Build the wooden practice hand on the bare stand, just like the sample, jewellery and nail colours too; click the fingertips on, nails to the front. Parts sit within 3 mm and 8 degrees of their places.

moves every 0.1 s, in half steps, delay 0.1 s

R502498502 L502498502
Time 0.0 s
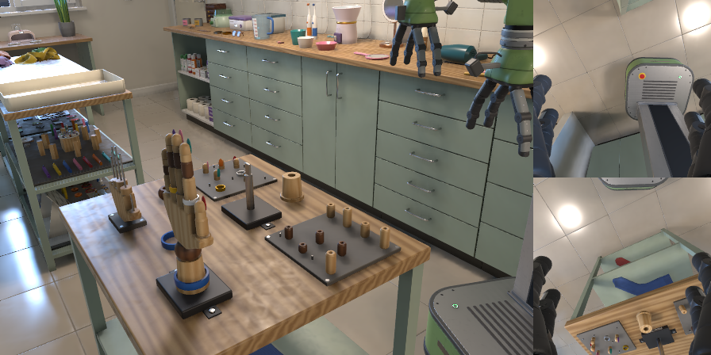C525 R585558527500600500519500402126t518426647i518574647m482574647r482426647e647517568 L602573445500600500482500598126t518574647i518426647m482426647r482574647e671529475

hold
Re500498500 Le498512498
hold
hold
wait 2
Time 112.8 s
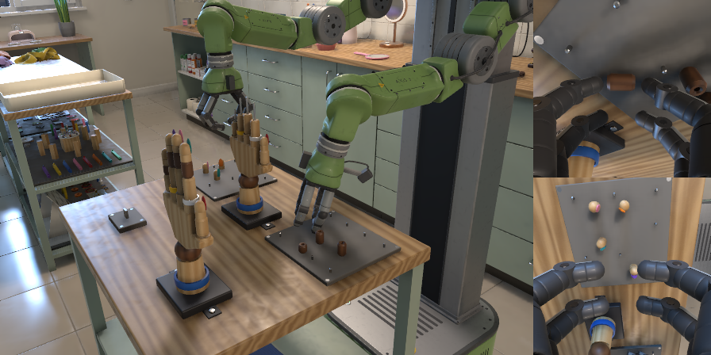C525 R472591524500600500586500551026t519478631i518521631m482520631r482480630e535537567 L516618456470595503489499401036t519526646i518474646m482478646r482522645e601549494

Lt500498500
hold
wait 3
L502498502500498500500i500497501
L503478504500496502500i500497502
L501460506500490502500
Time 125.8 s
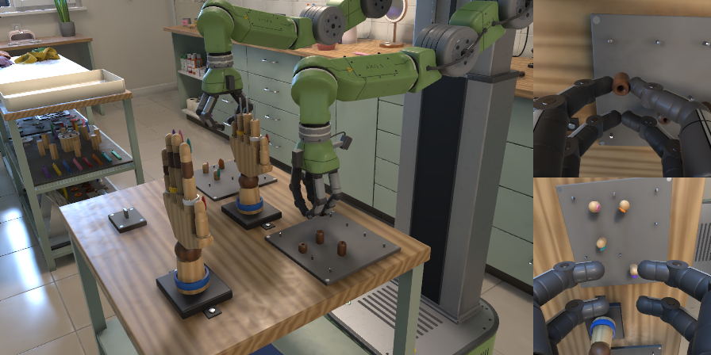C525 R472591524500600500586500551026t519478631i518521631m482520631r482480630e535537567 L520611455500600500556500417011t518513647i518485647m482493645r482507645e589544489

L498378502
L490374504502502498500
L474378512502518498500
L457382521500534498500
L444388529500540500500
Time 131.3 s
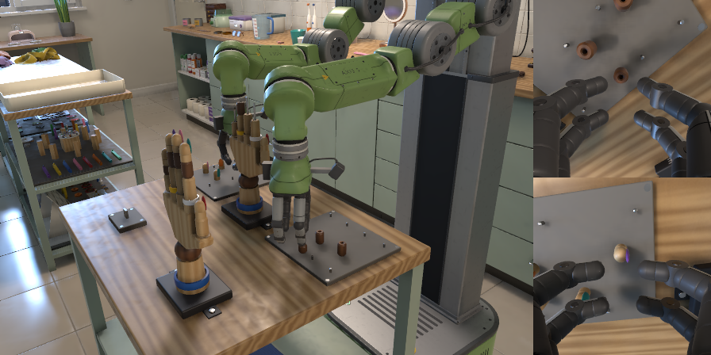C525 R479612514500600500547500412026t519478631i518521631m482520631r482480630e537551565 L508612434500600500480500402027t518521647i518479646m482479646r482520646e572539475

R502536502502500500500t500505500i500497500m500497500r500502501
R502538502t500507500i500495500m500495500r500504501
R502530502i500495500m500495500r500505500
R502516502i500495500m500495500r500505500
Rt500502500i500495500m500495500r500505500
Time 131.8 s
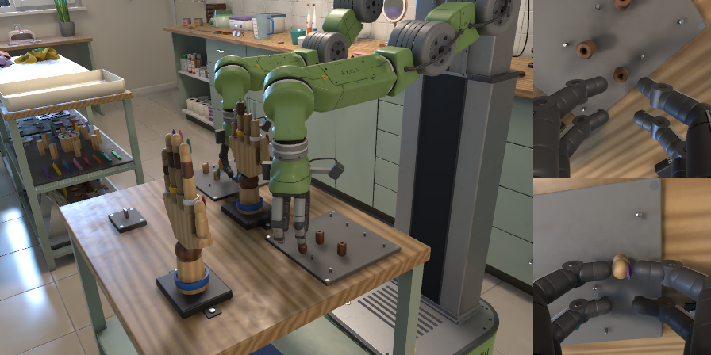C525 R479621514501600501547501412016t519485631i518516631m482516631r482483631e537553564 L507612434500600500480500402027t518521647i518479646m482479646r482520646e572539475

Rt500502500i500495500r500505500
R502500502t499499499i500498499m500498499r500502499
Rt499500498i500497497m500498498r500502498
Rt500503498i500495497m500496498r500503498
hold
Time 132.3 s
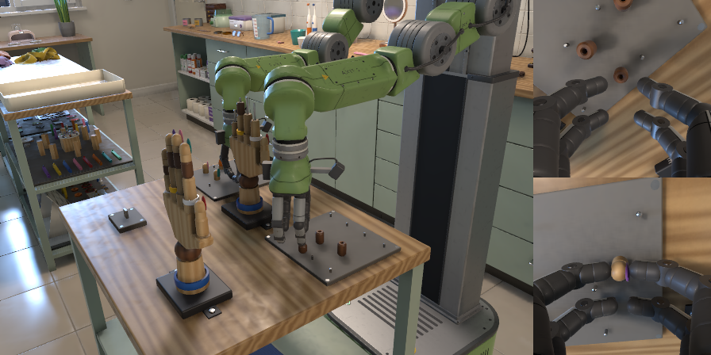C525 R479621514500600501547501412013t518484630i518513630m482511629r482488630e537553564 L507612434500600500480500402027t518521647i518479646m482479646r482520646e572539475

R500494500i500496499
R502478500
R502456498500496500500
R504426487500480500500
R506402473500462500500
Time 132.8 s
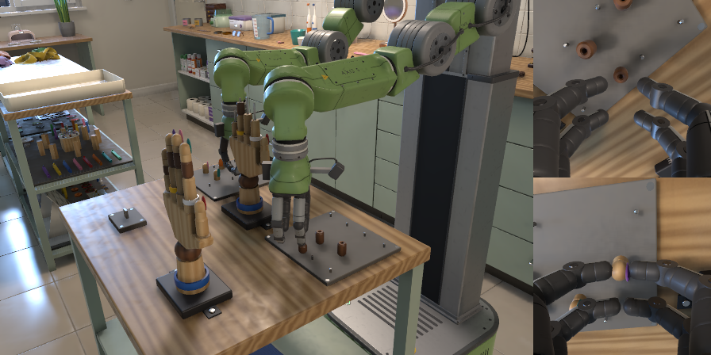C525 R479614513500600501550500413012t519485630i518513630m482508629r482491629e537552564 L507612434500600500480500402027t518521647i518479646m482479646r482520646e572539475

R509392456500446500500
R512390446500434500500
R513390443500428498500
R514390445500426498500
R514390447500426500500
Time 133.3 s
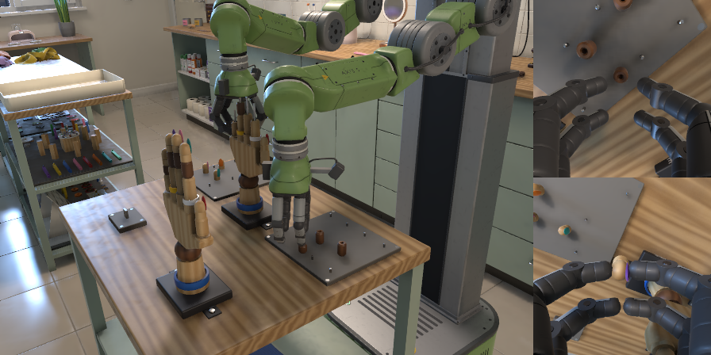C525 R482585500500600500589500454012t519485630i518513630m482508629r482491629e534540557 L507612434500600500480500402027t518521647i518479646m482479646r482520646e572539475

R514392449500426500500
R514394449500428500500
R516396447500432500500
R515412441500432498500
R515434437500432498500
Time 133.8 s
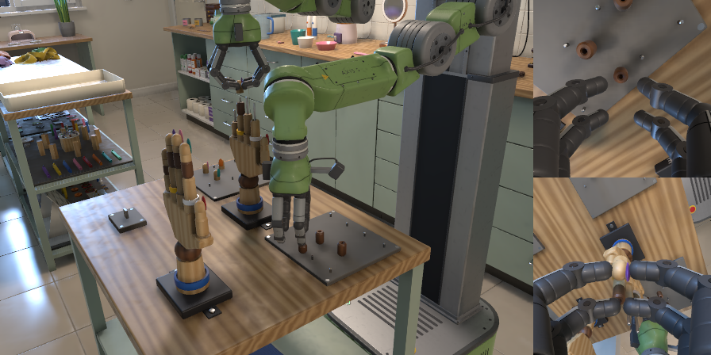C525 R485556484500600500598500521012t519485630i518513630m482508629r482491629e530517545 L507612434500600500480500402027t518521647i518479646m482479646r482520646e572539475

R512462448500444500500
R509482464498462500500
R506494485498480500500
hold
hold
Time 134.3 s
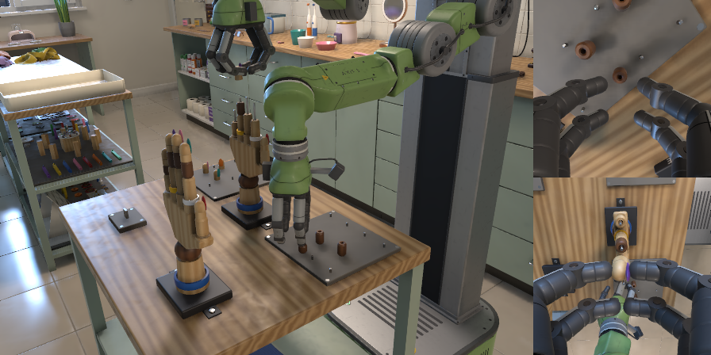C525 R487549474500600501583499556012t519485630i518513630m482508629r482491629e528506536 L507612434500600500480500402027t518521647i518479646m482479646r482520646e572539475

R501500504
Rt500504498i500494497m500498499r500502499
Rt500508496i500488494m500493496r500508496
Rt500512493i500482489m500487491r500514491
Rt500513492i500480488m500487491r500514491
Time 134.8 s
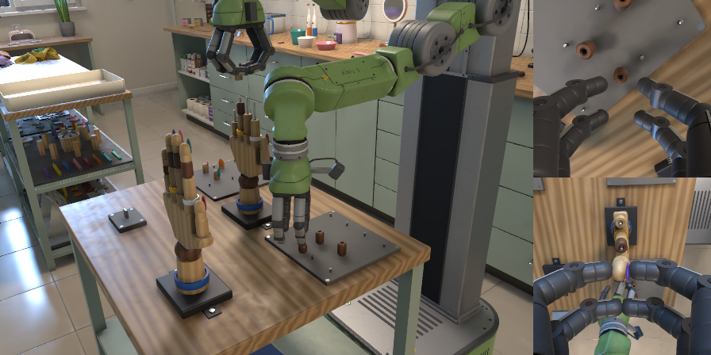C525 R487549474500600500583500555011t519486630i518513630m482506627r482493627e528506536 L507612434500600500480500402027t518521647i518479646m482479646r482520646e572539475

Rt500515492i500479488m500486492r500514492
Ri500479487
Rt499515491
Rr500514491
hold
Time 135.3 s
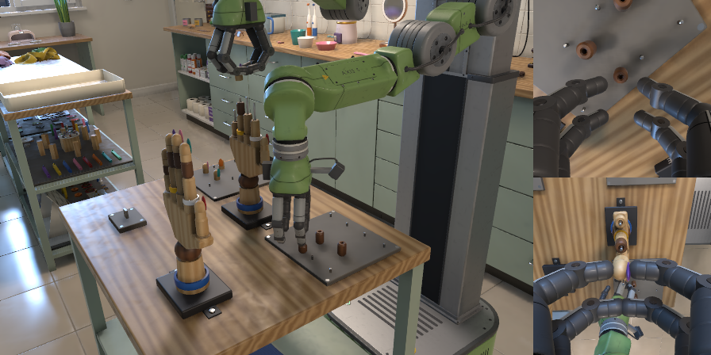C525 R487549474500600500583500555010t519487631i518513631m482505628r482494628e528506536 L508612434500600500480500402027t518521647i518479646m482479646r482520646e572539475

hold
hold
hold
R501498504
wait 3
R501516504503502504500i499478486
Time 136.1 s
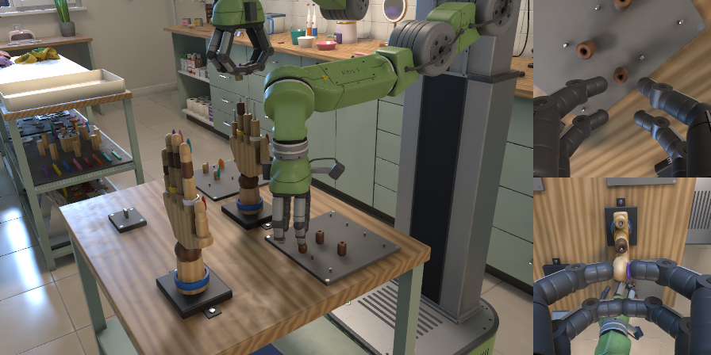C525 R487549474500600500583500555011t518487631i518513631m482505628r482494628e528506536 L507612434500600500480500402027t518521647i518479646m482479646r482520646e572539475

R501534504505504509500
R502540502505506509500
R502536502505506507500i499478486
R501526504503502506500i499478486
R501518504i499478486
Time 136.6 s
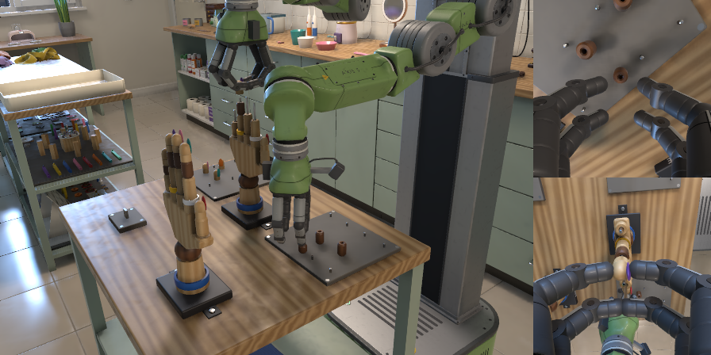C525 R487557474495600505585502552011t518487631i518513631m482505628r482494628e530512536 L508612434500600500480500402027t518521647i518479646m482479646r482520646e572539475

Ri499478486
R503506504i499478486
R501510504i498478486 L500498502
R501516504t501514491i498478486
R503520504i498478485
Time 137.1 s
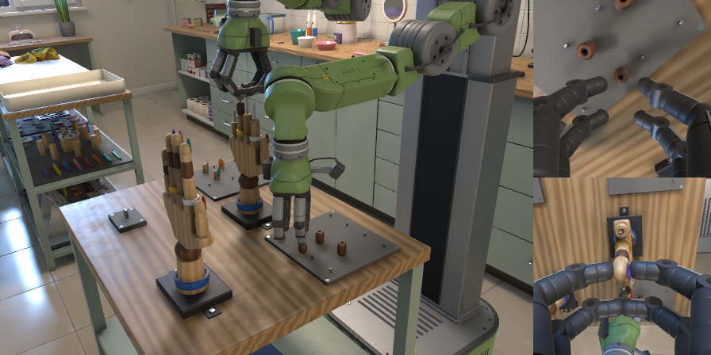C525 R487559474493600505585504552011t518487631i518513631m482505628r482494628e530513536 L508612434500600500480500402027t518521647i518479646m482479646r482520646e572539475

R503524506i498478486
R501528506i498478486
R501526506i498478487
R503520506t499513494i498478487
Ri498478487
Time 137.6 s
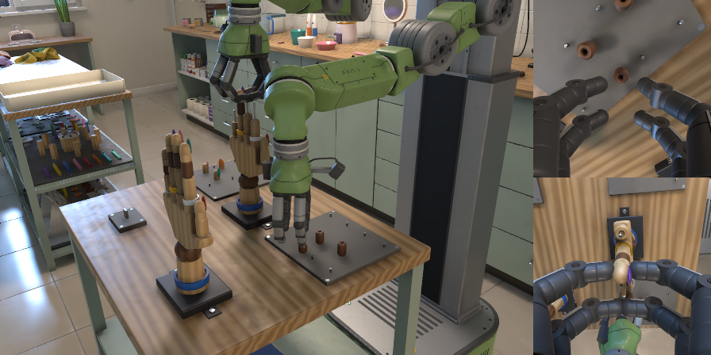C525 R487562474492600505585504552010t519487629i518513630m482505628r482494628e531515536 L508612434500600500480500402027t518521647i518479646m482479646r482520646e572539475

Ri498478487
Rt500513494i498478487
R503516504i498478486
R503510504i498478486
R503504506t500510496i499483490m500489493r500511493
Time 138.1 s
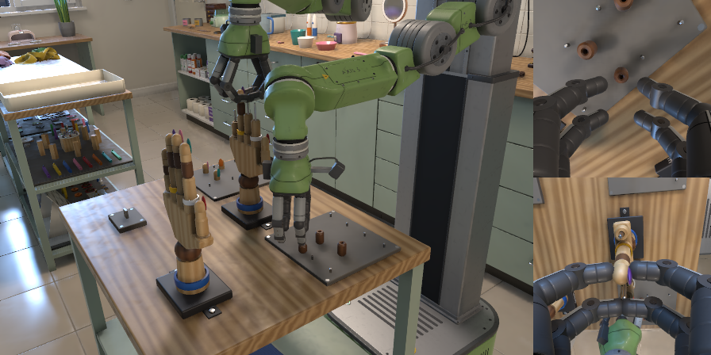C525 R487562474492600505585504552010t518487629i518513630m482505628r482494628e531516536 L508612434500600500480500402027t518521647i518479646m482479646r482520646e572539475

R503502506t500503499i499493498m500496498r500504498
R503500504t500499500i500499500m500501500r500499500
Rt500499500i500501500
Rt500499500i500502500m500502500r500498500
Rt500498500i500502500m500502500r500498500
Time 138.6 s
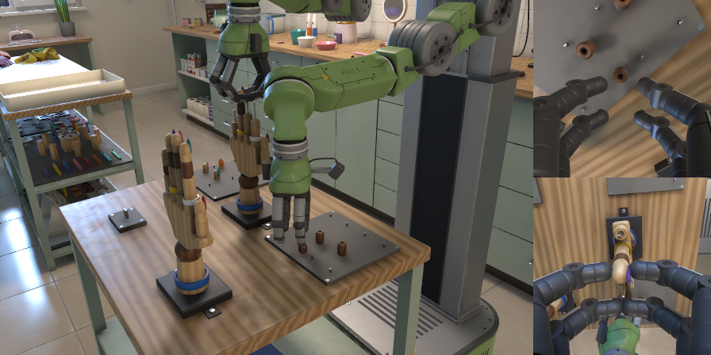C525 R487562474493600505585503552013t518485629i518514631m482506628r482493628e531515536 L507612434500600500480500402027t518521647i518479646m482479646r482520646e572539475

Rt500494499i500505499m500507500r500493500
R501498504t500491500i500507499m500512501r500489501
Rt500494501i500505500m500511502r500490502
Rt500499501m500508502r500493501
Rt500502501r500496501
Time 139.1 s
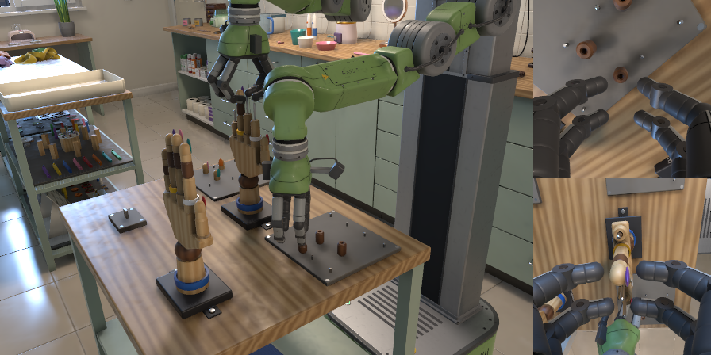C525 R487562475494600505585503552028t518477630i518520630m482517629r482483629e531515537 L507612434500600500480500402027t518521647i518479646m482479646r482520646e572539475

R500496502 L501504504
R500488502 L501520506
R501476506 L501532506t500494499i500504500m500504500r500496500
R499464518500494500500 L501530504i500509500m500509500r500495500
R492458540500484498500 L500520502t500494499i500510500m500509500
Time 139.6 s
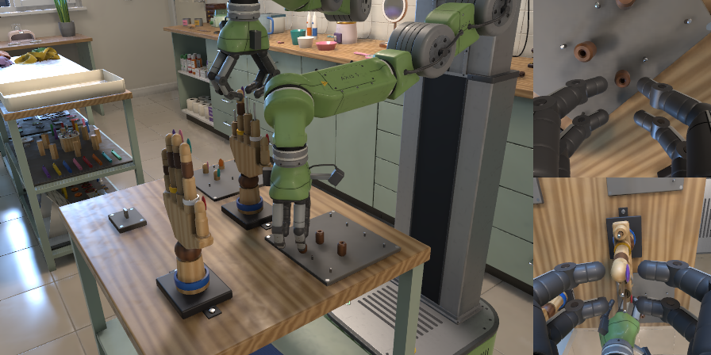C525 R487559475493600505585503552026t518479631i518521631m482520630r482479630e531514537 L507616434500600500480500402025t518520647i518479646m482479646r482520647e572541475

R483458571498468498500 L503508504t500495500i500504500m500505500r500495500
R475474597498458498500e504508562 Lt500501500i500499500m500503500r500495500e498498500
R474514607499456496500e502544562 Lt500499500i500504499m500503499r500497499e498494498
R475552603501458496500 Lt500498499i500508498m500505498r500496498
R476574593501460496500 Lt500495499i500508498m500506498r500496498
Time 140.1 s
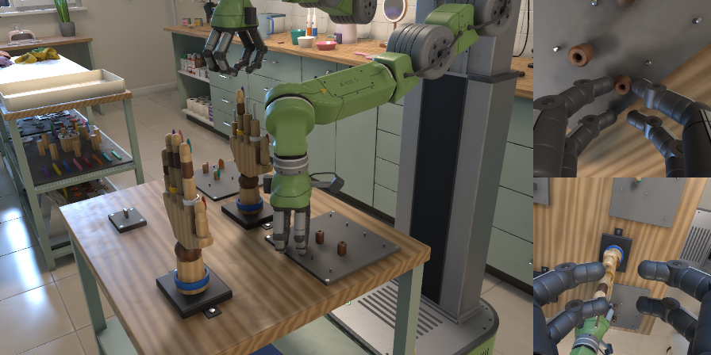C525 R482553494494600501566503575026t518479631i518521631m482520630r482479630e532515551 L508619435500600500480500402015t518516646i518485647m482488646r482513646e572541475

R477580587501460496500 Lt500495498
R479584584502460498500
R479584584502460498500 L502492500
R479582586502460498500 L502472502
R479584584500460498500 L500446502
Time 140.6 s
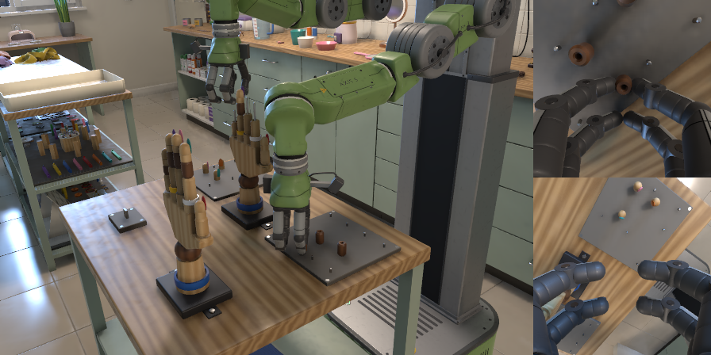C525 R475575518498600500533501594026t518479631i518521631m482520630r482479630e536528566 L507619434500600500480500402012t518515646i518487647m482494644r482509645e572540475

R480586578500460498500e505518517 L500418502e502482502
R482592568502466498500 L500396502
R489600546502480500500 L499386504
R495598523500492502500 L494386513
R499576508 L482388529500506498500
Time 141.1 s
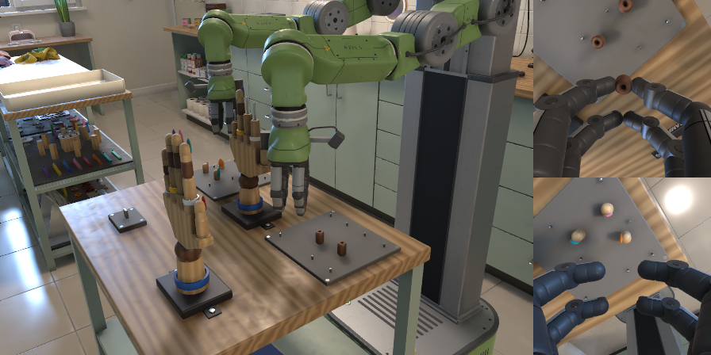C525 R470601537501600500501500600026t518479631i518521631m482520630r482479630e538535573 L507596435499600500480500402012t518515646i518487647m482494644r482509645e573534476

R500548502 L473396547502512498500
R502520500 L465404562502516498500
L459412573502518500500
L457414575502518500500
Re498530498 L457414575500516500500
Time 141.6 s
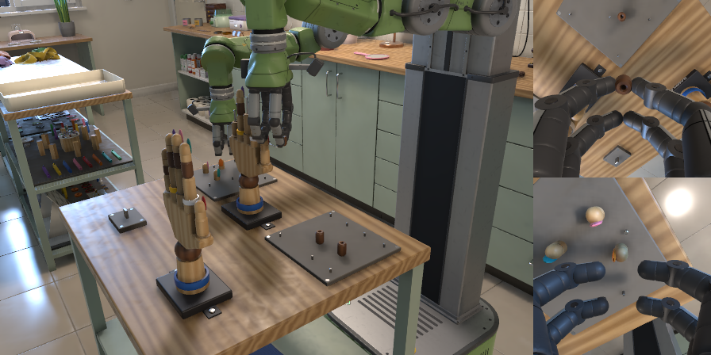C525 R470612538500600500501500600026t518479631i518521631m482520630r482479630e538540573 L499568448500600500470500405012t518515646i518487647m482494644r482509645e568520480

L457416573500516500500
L457422575502516500500e459446525
L452432584502518500500e456456527
L451460587500518500500e454472531
L453508586500520500500
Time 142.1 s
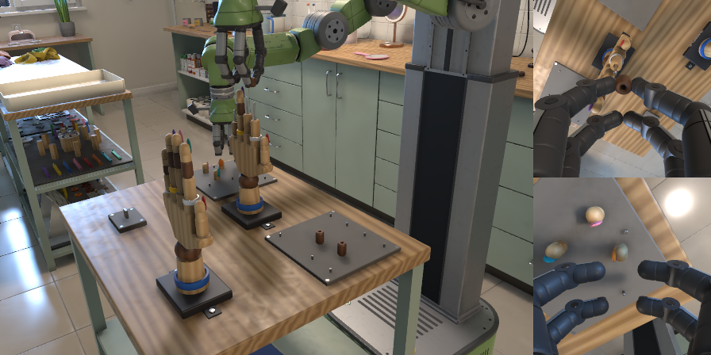C525 R470612538500600500501500600026t518479631i518521631m482520630r482479630e538541573 L486547470500600500455500411012t518515646i518487647m482494644r482509645e558506488

L461542573502518500500
L476552542
L493542517500502502500
L503522504
hold
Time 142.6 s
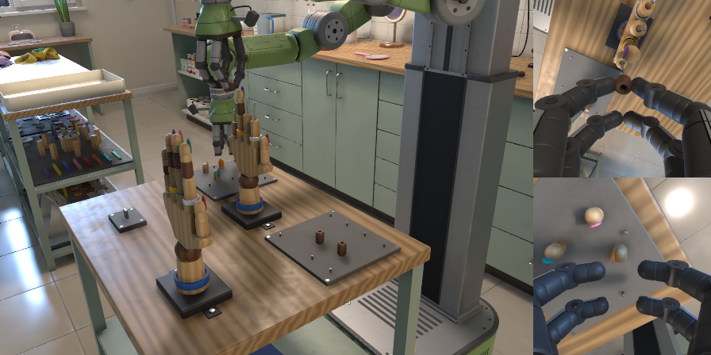C525 R470613538500600500501500600026t518479631i518521631m482520630r482479630e538541573 L477555486501600500445500417012t518515646i518487647m482494644r482509645e551509494

hold
hold
L502500500
hold
R502498498
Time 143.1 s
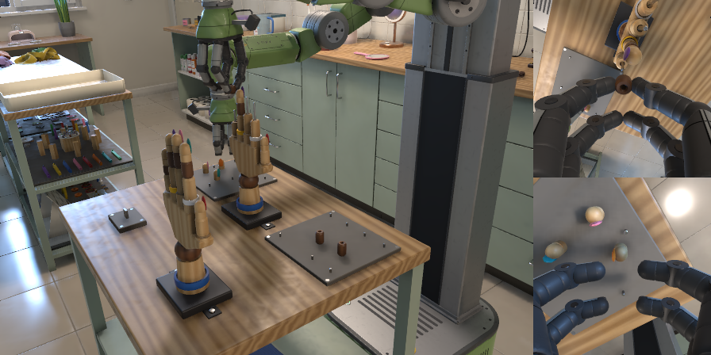C525 R470612538500600500501500600026t518479631i518521631m482520630r482479630e538541573 L477556486501600500445500417012t518515646i518487647m482494644r482509645e552510494

Re495526497
hold
L504498499
hold
L504500499
Re498518498 L504512499502500502500e498498498
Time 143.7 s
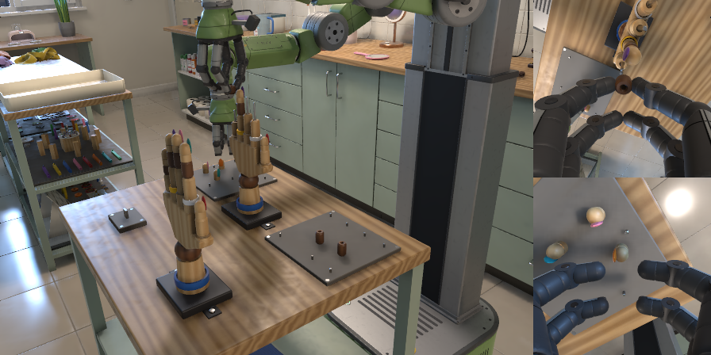C525 R470612538500600500501500600026t518479631i518521631m482520630r482479630e538542573 L477556485500600500445500417012t518515646i518487647m482494644r482509645e552510494

R502500500 L506528499505500503500
R502516498 L506536499
R502532498500502500500t500503500i500498500m500499500r500501500 L506534499503500504500
R502538500t500506500i500495500m500496500r500505500 L506534499
R502532500 L504532499t500497499
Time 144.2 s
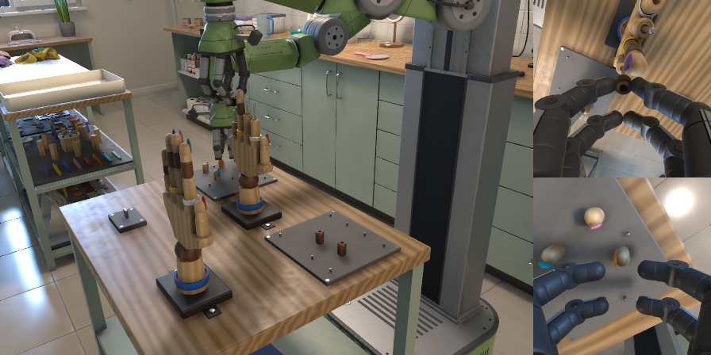C525 R470616538500600500501500600025t518480631i518521631m482520630r482479630e538545573 L477563485499600502445501417012t518515646i518487647m482494644r482509645e554514494

R502520500t500504500i500495500m500496500r500505500 L502528500t500499500i500502499
Rt500502500i500495500m500496500r500505500 L502526500t500501500i500499500r500501500
Rt500502500i500495500m500496500r500505500 L502514500t500501500m500499500
Rt500498500i500501500m500496501 L504506501t500502500i500498500m500497500r500502500
Rt500500499i500497498m500498499r500501499 Lt500502500i500498500m500496500r500503500
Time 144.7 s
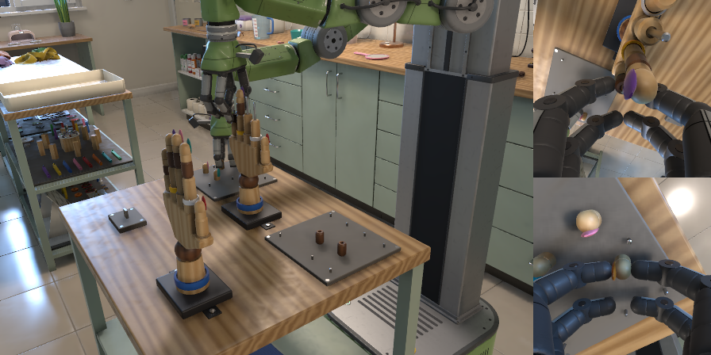C525 R469621538500600500502500600014t518485631i518515631m482514630r482487630e538547573 L477570485498600503445501417014t518516647i518486647m482494644r482510645e554519494

Rt500501498i500496497r500501498 L504498499t500504500i500495500m500494501r500506501
Rt500504499i500494498m500498499r500502499 Li500494500m500490501r500508501
Rt500503499m500498499 Lm500490502r500507502
R504482499i500496499 Lt500501500r500505501
R505464495500504500500 Lm500496501r500503501
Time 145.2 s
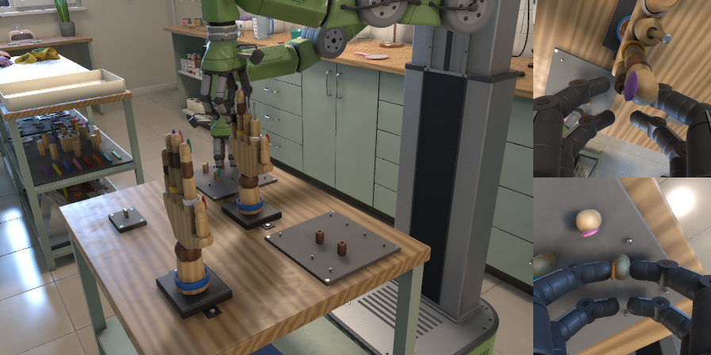C525 R469621538500600500502500600013t518485631i518514630m482511629r482490629e538547573 L477570485498600503445501417024t518520647i518480647m482484645r482517646e555519494

R506458485502526500500 L504478499m500498500r500502500
R506458473502554500500 L504452499
R506456461500568500500 L505422493m500499500r500501500e493458495
R509454454500572500500 L511400482e490446489
R507454452500574500500 L525404454500484500500
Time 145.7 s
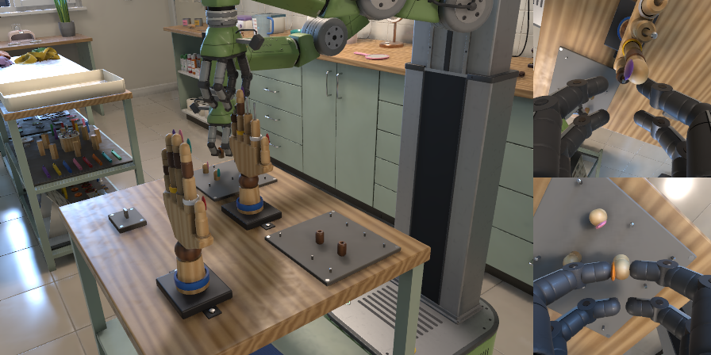C525 R470611532500600500535500594013t518485630i518514631m482511629r482490629e537544571 L478561485498600503445501417026t518521647i518479647m482480646r482520646e554514493

R507460452500576500500 L541426423500464498500
R505462455500574500500 L554464403500452498500e528480459
R501462457500574500500e488498486 L561496395500448498500e532508459
R502462461500574498500 L563538411500450498500
R500462464500574498500 L560572432500452498500
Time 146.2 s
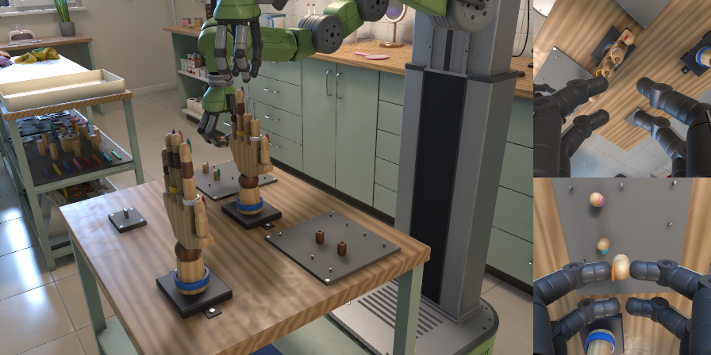C525 R471600520500600500588500548013t518485630i518514631m482511629r482490629e534542565 L488546464498600502475501403026t518521647i518479647m482480646r482520646e561506485

R501462465500574500500 L555594449500454498500
R499462466500574500500 L552602458498456498500
R499462468500574500500 L551604462498458498500
R499462470500574500500 L551606464500458498500
R502464471500574500500 L551606462500458498500
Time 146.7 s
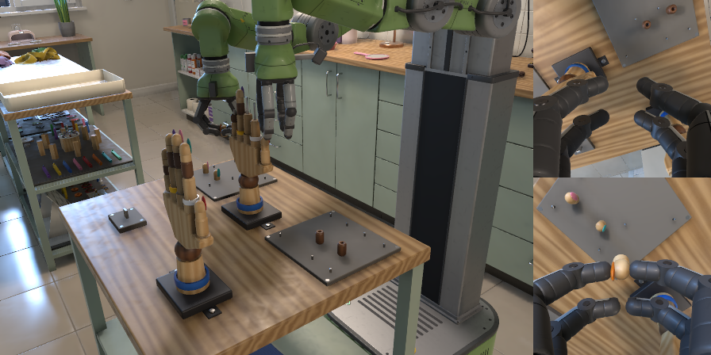C525 R471589510500600500598500479013t518485630i518514631m482511629r482490629e529540559 L503571449499600501518501402026t518521647i518479647m482480646r482520646e573522481

R502464471500574500500 L551606462500458498500
R502462473500574500500 L546606469498462498500
R504460475500574500500 L539606476498468500500
R505462477500574500500 L526588484498480500500
R505462479500574500500 L511564494
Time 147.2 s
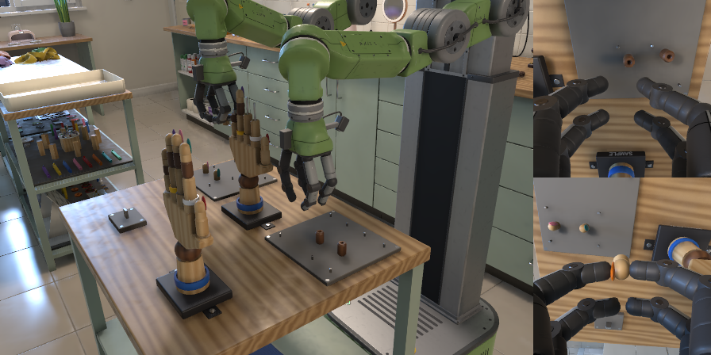C525 R471579501500600500560500420013t518485630i518514631m482511629r482490629e526537552 L515601439500600501553501415026t518521647i518479647m482480646r482520646e581536480

R507464479500574498500e491476479 L502534500
R509464478500574498500 L502512502
R511462480500576500500
R513462480500576500500 L503498504
R515460477500574500500
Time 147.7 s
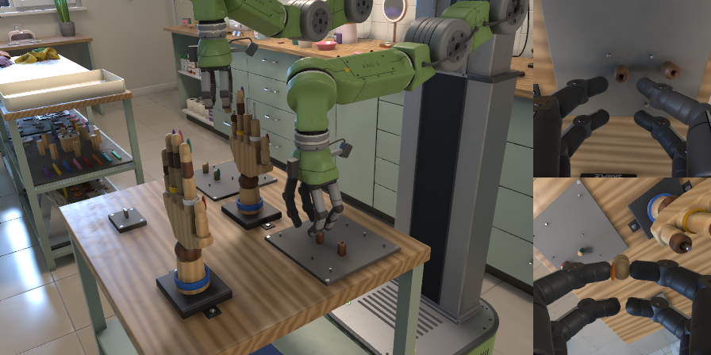C525 R473570495501600500493500400013t518485630i518514631m482510629r482490629e524532547 L517610438500600500556500417026t518521647i518479647m482480646r482520646e581539480

R517462477500574500500
R517464477500572500500
R517464477500570500500
R515468481500560500500
R514478488500544500500
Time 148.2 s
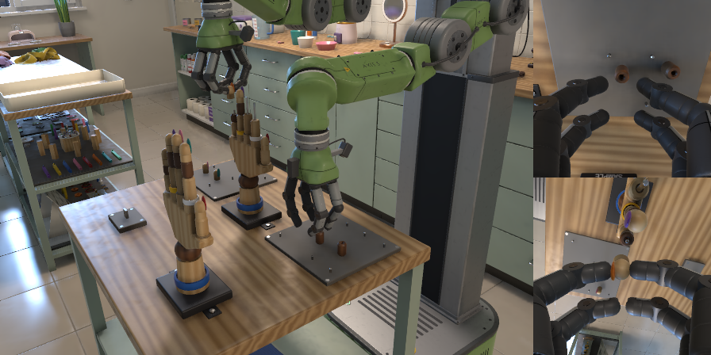C525 R476559488500600500430501428013t518485630i518514631m482510629r482490629e524524543 L517610438500600500555500417026t518521647i518479647m482480646r482520646e581539480

R509488495498524500500
Re505460507
R501498504500500500500
hold
hold
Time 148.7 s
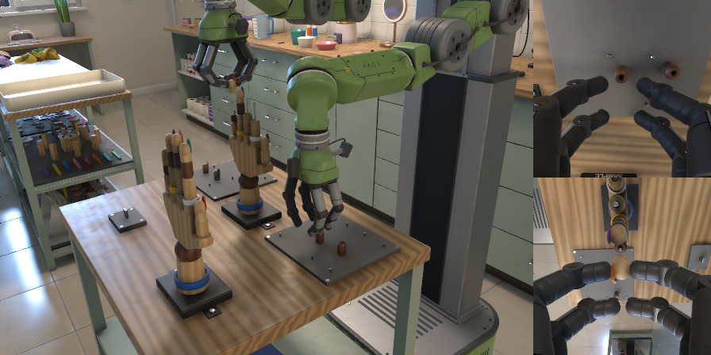C525 R478557486500600500417500445013t518485630i518514631m482510629r482490629e524522542 L517610438500600500555500417026t518521647i518479647m482480646r482520646e581539480

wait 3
R503498504
hold
hold
Rt500503498i500495497r500501499
Rt500507496i500489494m500493496r500507496
Rt500511494i500482489m500487492r500513492
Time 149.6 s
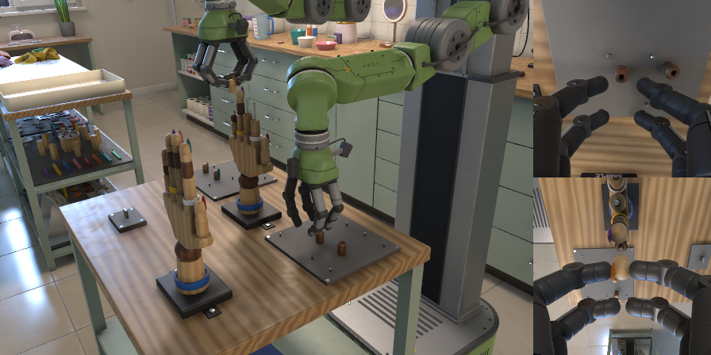C525 R478557486500600500417500445012t518485630i518513630m482510629r482491629e524522542 L517610438500600500555500417026t518521647i518479647m482480646r482520646e581539480

Rt500513493i500480487m500486491r500514491
Rt500514492i500479487m500487492r500513492
hold
Rt500514492
Ri500478486
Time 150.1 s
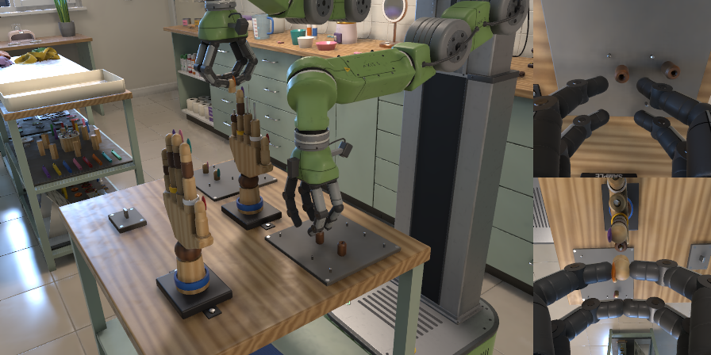C525 R478557486500600500417500445011t518486630i518513631m482507627r482494627e524522542 L517610438500600500555500417026t518521647i518479647m482480646r482520646e581539480

hold
hold
R503516504499500504500
R503532504497500507500e509532509
R505538503495498507500e514528512
